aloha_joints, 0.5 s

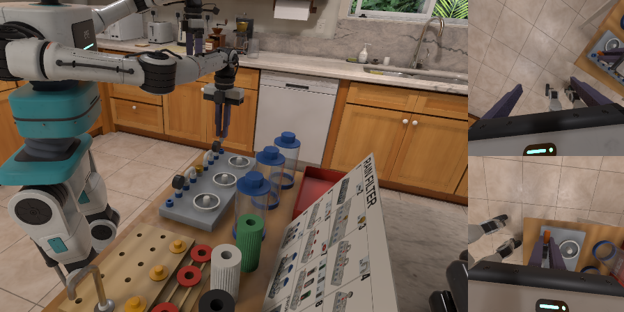R joints 83 2 -84 57 81 -91 -5, 548 -2 110, -1 0 -100, 86 -51 -1, 14. L joints 118 48 -101 97 -71 98 -120, 460 252 295, 0 0 -100, 21 -98 0, 128. Torso joints 400. Base. Camera 422 -960 536, 16 87 -47, 99 -15 5
[2.061, 0.845, -1.762, 1.688, -1.232, 1.707, -2.096, 1.00, 1.447, 0.036, -1.469, 0.986, 1.422, -1.590, -0.088, 0.11, 0.400, 0.000, 0.000, 0.000]

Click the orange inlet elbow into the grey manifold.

[2.061, 0.845, -1.762, 1.688, -1.231, 1.707, -2.096, 1.00, 1.417, 0.039, -1.478, 0.983, 1.399, -1.558, -0.095, 0.00, 0.400, 0.000, 0.000, 0.000]
